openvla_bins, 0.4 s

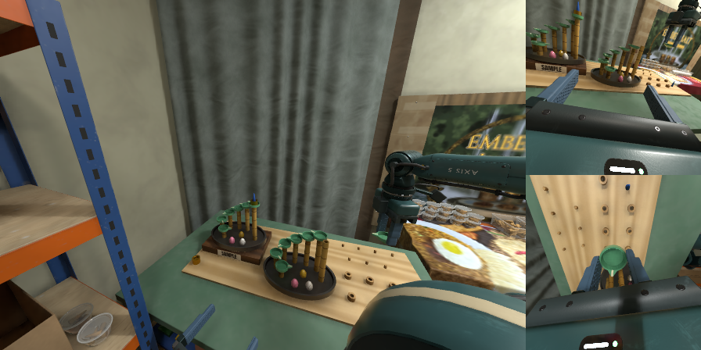R 348 169 495, 1 95 31, -9 31 -95, 42. L -70 321 368, 54 -33 78, 84 16 -51, 110. Base. Head -38 18. Camera 530, 0 -95 -31

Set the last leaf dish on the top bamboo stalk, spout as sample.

97 120 130 128 182 145 91 128 128 128 128 128 128 255 128 128 128 128 128
